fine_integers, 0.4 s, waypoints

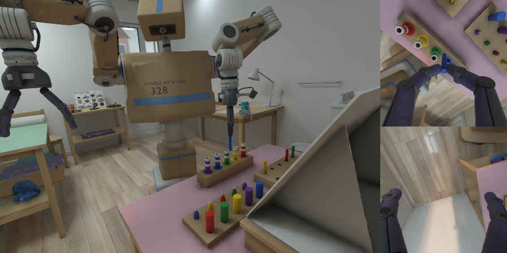R 397 -403 268, 0 0 -100, 0 100 0, 126, tips 0 -74 146, 0 74 147. L 373 135 177, 0 1 -100, 91 -41 -1, 5, tips 0 11 145, 0 -10 146. Base. Camera 940 -156 364, -94 25 -25, 27 96 -6
39745,-40322,26847,3,-31393,-27,12610,0,-7440,14611,0,7365,14673,37262,13488,17712,-26353,-16949,-36,454,0,1135,14543,0,-980,14613,0,0,0

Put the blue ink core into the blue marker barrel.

39756,-40363,26829,5,-31392,-49,12610,0,-7436,14613,0,7360,14675,36212,8863,18362,-26402,-16968,30,0,0,417,14217,0,216,14105,0,-9,0
